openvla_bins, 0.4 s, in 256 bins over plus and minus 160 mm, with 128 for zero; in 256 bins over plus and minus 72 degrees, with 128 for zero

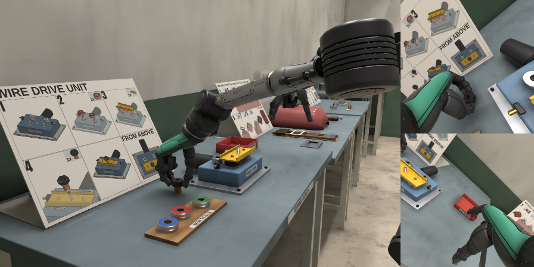R 293 -53 1141, 0 98 20, -92 -8 39, 96, tips 15 -12 123, 24 105 124, 6 106 125, -10 40 67, -21 39 60. L -56 115 862, 0 97 23, 88 11 -46, 26, tips 14 -25 124, 24 -66 125, 6 -66 125, -10 -43 56, -22 -42 51. Base. Camera 319, 0 -98 -20

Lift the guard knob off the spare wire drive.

128 128 128 128 128 128 255 128 128 128 128 128 128 128 128 128 128 128 128 128 128 128 128 128 128 128 128 128 87 128 132 128 128 124 128 128 124 128 128 128 128 128 128 128 128 128 128
